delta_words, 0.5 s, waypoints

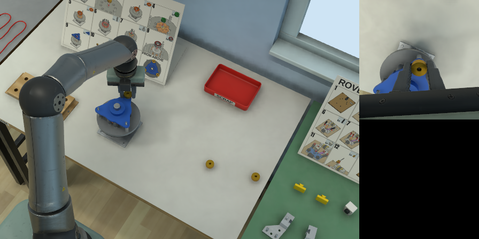R -118 1353 907, 0 100 0, 100 0 -2, 26. Base. Camera 2303, 3 86 52, 100 -3 0

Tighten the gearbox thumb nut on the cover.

R away 1 cw 66 close 26 B500500500
